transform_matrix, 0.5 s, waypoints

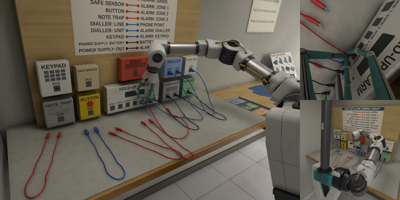R 748 39 53, 33 -5 -94, 94 -13 33, 16, tips 0 -19 167, 6 -10 196, -7 -11 195. Base. Camera -26 717 495, 67 -63 -39, -67 -74 5
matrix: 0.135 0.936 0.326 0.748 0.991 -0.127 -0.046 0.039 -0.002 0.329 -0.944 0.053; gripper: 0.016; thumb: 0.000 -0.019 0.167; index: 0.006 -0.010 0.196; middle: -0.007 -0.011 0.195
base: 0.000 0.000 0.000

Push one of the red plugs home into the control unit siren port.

matrix: 0.139 0.930 0.341 0.750 0.990 -0.131 -0.047 0.037 0.001 0.344 -0.939 0.053; gripper: 0.001; thumb: 0.000 -0.019 0.168; index: 0.001 0.004 0.198; middle: 0.002 0.006 0.196
